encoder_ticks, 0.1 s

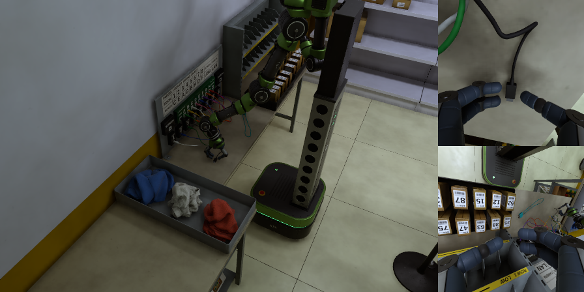R joints 39 -17 143 -1 -108 -138, 299 -322 367, 11 46 -88, -24 87 43, 22, tips 0 -20 130, 12 18 131, -12 19 130. L joints 34 13 48 -18 -95 -18, 352 456 15, 2 9 -100, -98 -18 -4, 27, tips 0 22 130, 12 -22 130, -12 -22 130. Torso joints 811. Base. Camera -399 1796 1490, 36 -65 -67, -87 -48 1
2491,1857,3672,2040,823,482,22,0,-20,130,12,18,131,-12,19,130,2435,2201,2592,1843,964,1843,27,0,22,130,12,-22,130,-12,-22,130,811,0,0,2048

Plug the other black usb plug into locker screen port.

2491,1857,3673,2040,823,481,22,0,-20,130,12,19,131,-12,19,131,2435,2232,2506,1844,1017,1860,27,0,23,130,12,-22,130,-12,-22,130,811,0,0,2048
